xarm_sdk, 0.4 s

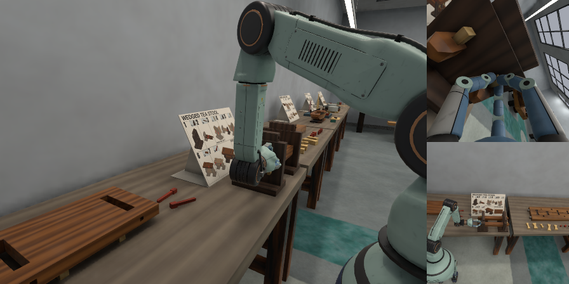R 350 -420 143, 7 -99 -9, -86 -10 50, 5, tips 0 -13 146, 5 3 143, -10 8 146. Base. Camera 90 404 399, 51 -83 -25, -85 -53 4
arm.set_servo_cartesian([350.1, -420.4, 143.5, 99.7, -59.5, -4.4])
arm.set_gripper_position(30)
arm.move_thumb(0.0, -12.9, 145.9)
arm.move_index(4.9, 3.1, 142.7)
arm.move_middle(-10.4, 7.5, 145.5)
base.move(0.0, 0.0, 0.0)

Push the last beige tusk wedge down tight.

arm.set_servo_cartesian([349.3, -420.3, 147.8, 99.7, -59.4, -4.5])
arm.set_gripper_position(0)
arm.move_thumb(0.0, -0.1, 139.0)
arm.move_index(-3.0, -2.2, 137.3)
arm.move_middle(3.0, -4.3, 136.3)
base.move(0.0, 0.1, 0.0)
